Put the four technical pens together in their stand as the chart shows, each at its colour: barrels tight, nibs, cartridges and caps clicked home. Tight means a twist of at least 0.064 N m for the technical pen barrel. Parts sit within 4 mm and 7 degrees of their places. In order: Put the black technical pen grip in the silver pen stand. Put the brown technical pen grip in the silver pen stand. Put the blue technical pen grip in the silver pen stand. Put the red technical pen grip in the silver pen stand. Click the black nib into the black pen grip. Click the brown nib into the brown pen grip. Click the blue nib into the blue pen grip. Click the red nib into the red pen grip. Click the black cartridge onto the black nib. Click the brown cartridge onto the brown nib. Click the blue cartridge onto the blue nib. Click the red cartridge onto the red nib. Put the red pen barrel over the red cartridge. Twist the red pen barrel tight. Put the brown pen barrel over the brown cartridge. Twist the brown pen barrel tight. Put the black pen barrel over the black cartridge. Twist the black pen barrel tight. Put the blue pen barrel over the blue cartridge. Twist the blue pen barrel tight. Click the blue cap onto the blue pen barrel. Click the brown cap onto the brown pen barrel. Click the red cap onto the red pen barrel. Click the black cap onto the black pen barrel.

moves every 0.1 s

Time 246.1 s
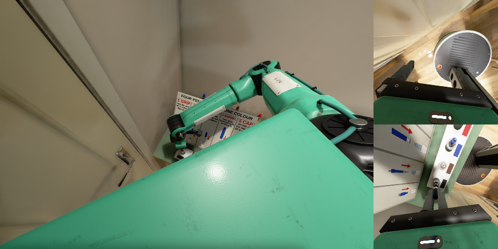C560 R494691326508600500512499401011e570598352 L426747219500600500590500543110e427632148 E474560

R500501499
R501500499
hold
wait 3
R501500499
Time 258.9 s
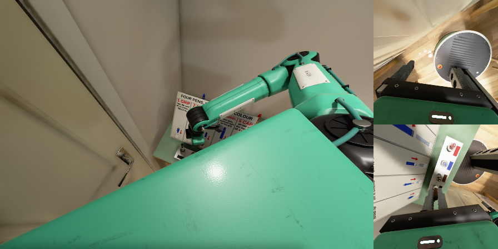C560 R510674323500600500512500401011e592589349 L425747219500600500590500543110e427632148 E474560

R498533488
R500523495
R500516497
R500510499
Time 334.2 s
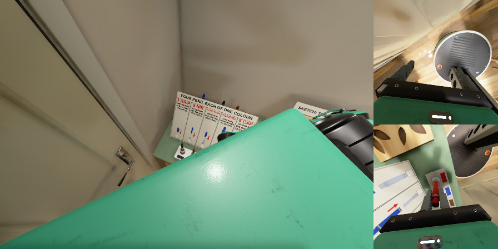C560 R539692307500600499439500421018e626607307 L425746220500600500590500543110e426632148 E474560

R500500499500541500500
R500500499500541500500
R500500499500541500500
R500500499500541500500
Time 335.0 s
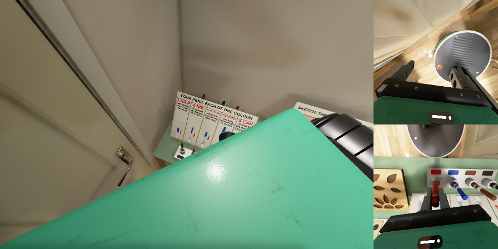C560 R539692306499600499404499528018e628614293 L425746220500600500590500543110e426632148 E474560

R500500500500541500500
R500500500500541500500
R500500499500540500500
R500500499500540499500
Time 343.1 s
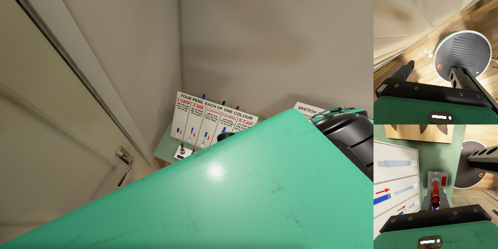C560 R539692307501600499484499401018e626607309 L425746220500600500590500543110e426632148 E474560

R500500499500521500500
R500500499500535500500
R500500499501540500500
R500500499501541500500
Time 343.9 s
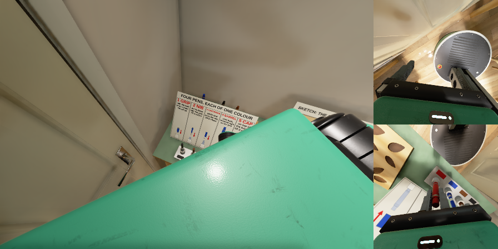C560 R539692306500600498411499455018e628612298 L425746220500600500590500543110e426632148 E474560

R500500499501541499500
R500500499501541500500
R500500500500541500500
R500500500500541500500
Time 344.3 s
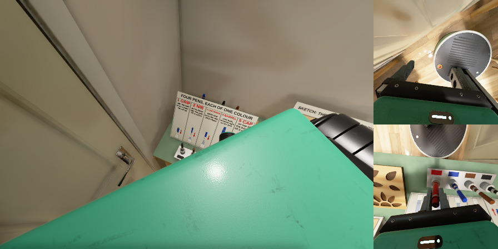C560 R539692306499600499402499521018e628616290 L425746220500600500590500543110e427632149 E474560

R500500500500541499500
R500500500500540499500
R500500500500541500500
R500500499501541500500
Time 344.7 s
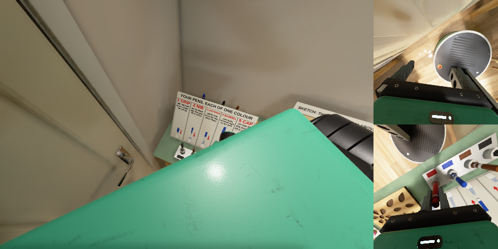C560 R539692306499600499431500572018e626621278 L425746220500600500590500543110e427632149 E474560

R500500499500541499500
R500500500500540499500
R500500500500541500500
R500500499500541500500
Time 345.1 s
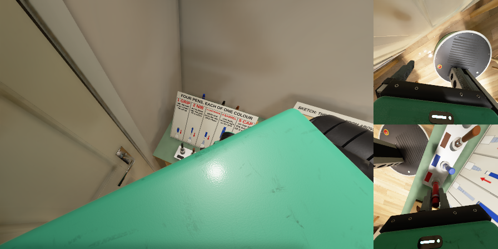C560 R539692306499600500484500599018e621628263 L425746220500600500590500543110e427632149 E474560

R500500499500535500500
R500500499500519500500
hold
hold
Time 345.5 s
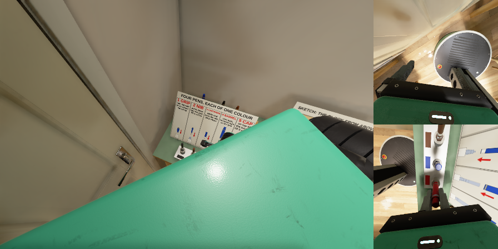C560 R539693307499600501516499599018e616631254 L425746220500600500590500543110e427632149 E474560

R500500500500500500515
R500500500500500500511
hold
hold
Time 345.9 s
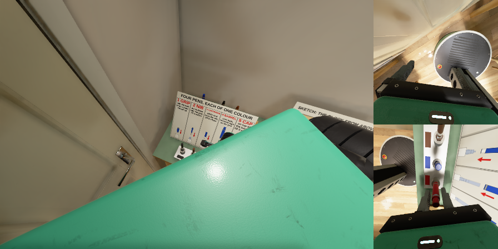C560 R539693307499600501516499599029e616631254 L425746220500600500590500543110e426632149 E474560

hold
hold
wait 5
R500499500500495500500
R500499500500484500500
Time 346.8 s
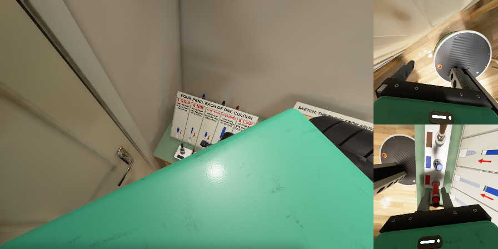C560 R539692307499600501510499599029e616631255 L425746220500600500590500543110e427632149 E474560

R500500500500473500500
R501500500500468500500
R501500500500468500500
R500499500500469500500
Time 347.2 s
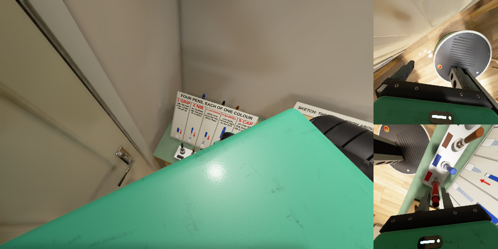C560 R539693306499600500466499594029e622627266 L425746220500600500590500543110e426632148 E474560

R500499500500469500500
R500499500500468501500
R500500499499468500500
R500500499500468500500
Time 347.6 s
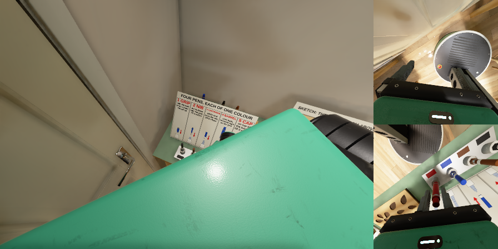C560 R539693307499600499427500569029e626622277 L425746220500600500590500543110e426632149 E474560

R500499500500469500500
R500499499500469500500
R499499499500468500500
R500499500500468500500
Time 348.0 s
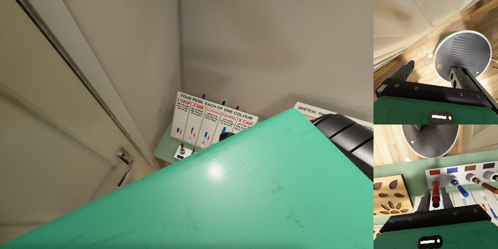C560 R539692306499600499404499529029e627618285 L425746220500600500590500543110e426632149 E474560

R500499500499469500500
R500500499499469500500
R500500499500468501500
R500500499500468501500
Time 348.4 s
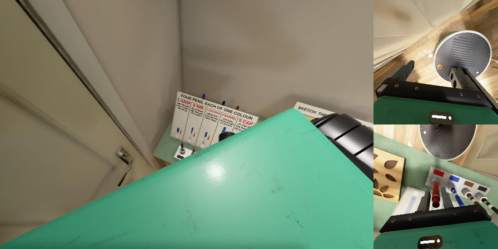C560 R539693306499600498402499482029e628615293 L425746220500600500590500543110e426632148 E474560

R500499500500468500500
R500499500500469500500
R500499499500469500500
R500499499500469500500
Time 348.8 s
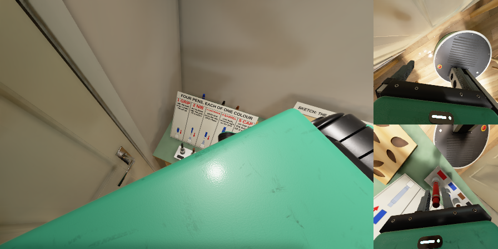C560 R539693306500600498420499441029e627612299 L425746220500600500590500543110e426632148 E474560

R499499500500468500500
R499500499500468500500
R500500499500469500500
R501499500500469500500
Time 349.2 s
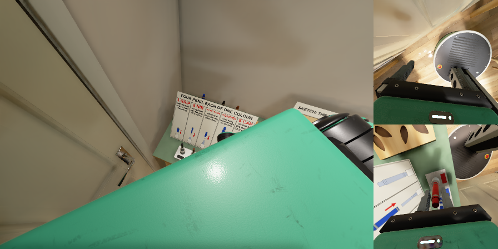C560 R539693306501600499450499414029e626610303 L425746220500600500590500543110e426632148 E474560

R500499500500468500500
R500499499500473500500
R500499499500485500500
hold
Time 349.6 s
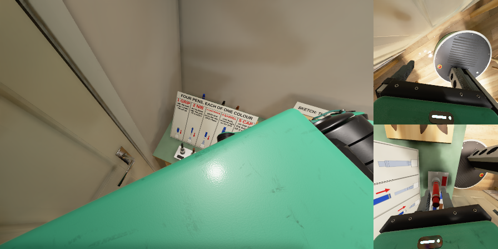C560 R539692307501600499484500401029e626608307 L425746220500600500590500543110e426632148 E474560

R500500499
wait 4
R500499499500500500472
hold
hold
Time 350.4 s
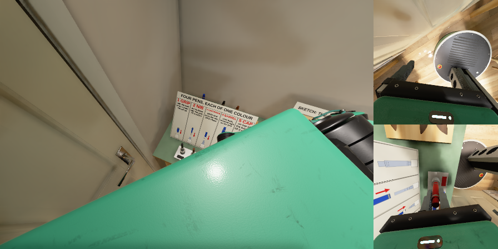C560 R539693307501600499484499401018e626608307 L425746220500600500590500543110e426632148 E474560

hold
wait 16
R500500499500506500500
R500500499500519500500
R500500499500531500500
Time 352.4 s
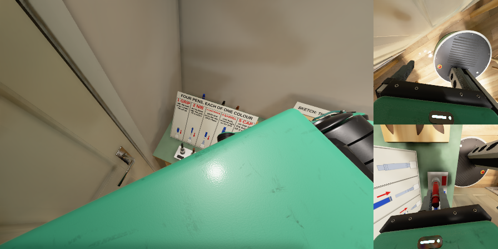C560 R539693307501600499472499404018e626608306 L425746220500600500590500543110e427632148 E474560

R500499499500536500500
R500499499500537500500
R500499499500537500500
R500499499500537500500
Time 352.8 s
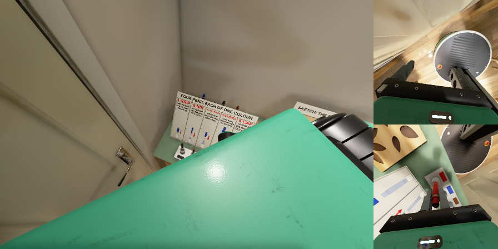C560 R539693306500600498427499431018e627611300 L425746220500600500590500543110e426632148 E474560

R500500499500537500500
R500500499500536500500
R500500499500536500500
R499499499500537500500
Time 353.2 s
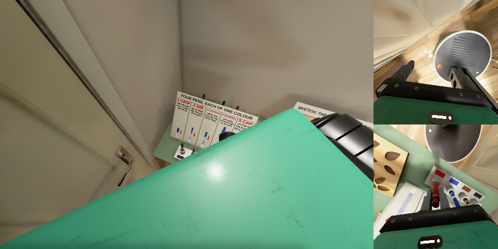C560 R539693306499600498402499478018e628614293 L425746220500600500590500543110e426632148 E474560

R499499499500537499500
R500500500500537500500
R500500500500537500500
R500500499500537500500
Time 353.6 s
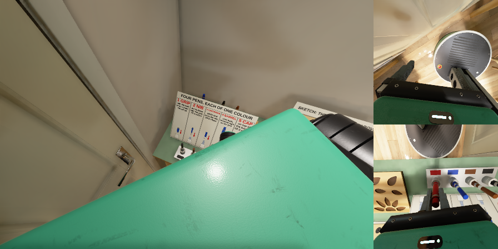C560 R539693306498600498403499525018e627618284 L425746220500600500590500543110e426632148 E474560

R500500499500537500500
R500500499500536500500
R500500500500536499500
R500500500500537499500
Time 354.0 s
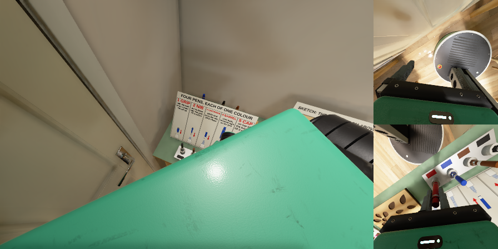C560 R539693306498600499430499571018e625624273 L425746220500600500590500543110e426632149 E474560

R500500500500537500500
R500500499500536500500
R500500499500531500500
R500500499500517499500
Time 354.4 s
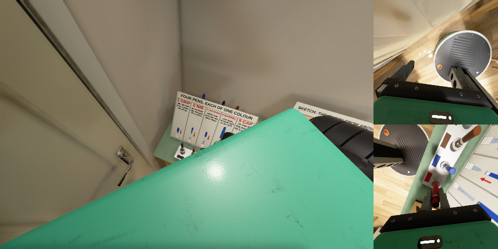C560 R539693306498600501480499598018e619629259 L425746220500600500590500543110e427632149 E474560

hold
R500500500500500500500
hold
hold
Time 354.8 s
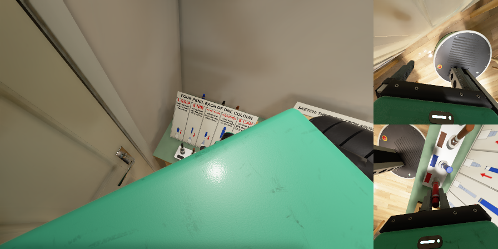C560 R539693306498600501485499599018e618630258 L425746220500600500590500543110e427632149 E474560

R500500500500500500515e490507484
R500500500500500500511e483511474
hold
R500499499
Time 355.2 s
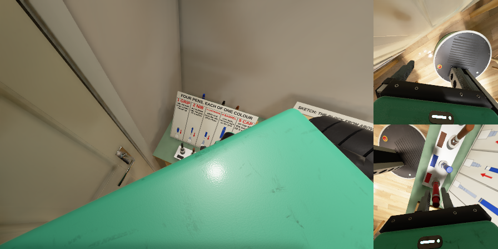C560 R539693307498600501485499599029e614632251 L425746220500600500590500543110e427632149 E474560

hold
hold
hold
hold
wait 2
